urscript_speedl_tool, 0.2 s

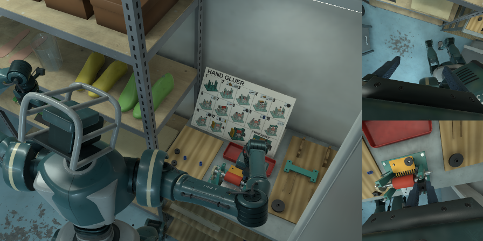R 235 1267 707, 0 100 0, 88 1 -48, 19. L -515 989 813, 0 100 0, 88 0 -47, 110. Base. Camera 1421, -2 79 62, 100 2 0

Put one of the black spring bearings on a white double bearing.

speedl(in_tool([-0.003, 0.001, 0.024, 0.00, 0.00, 0.00]), a=5) # right
rq_move(222) # right
speedl(in_tool([0.000, 0.000, 0.000, 0.00, 0.00, 0.00]), a=5) # left
rq_move(0) # left
set_base([0.000, 0.000, 0.00])
